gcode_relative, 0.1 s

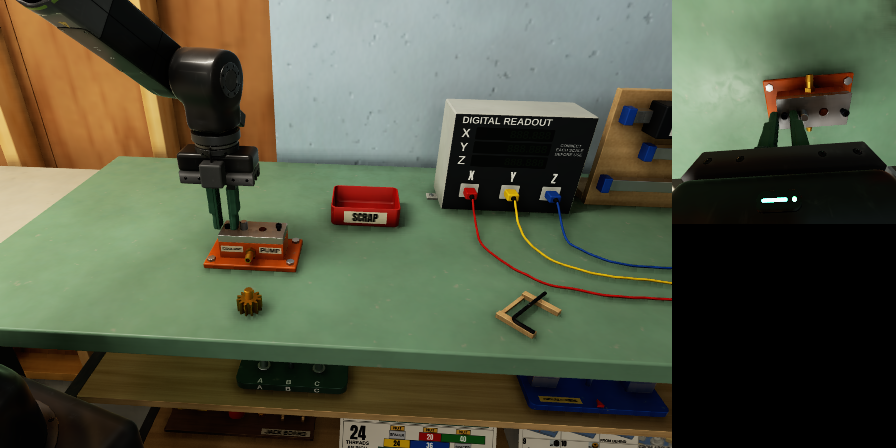R 454 -74 66, 0 0 -100, 30 -95 0, 16. Camera -69 -455 415, 82 30 -49, 35 -94 2

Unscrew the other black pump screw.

G91 G1 X0.5 Y0.0 Z-1.0
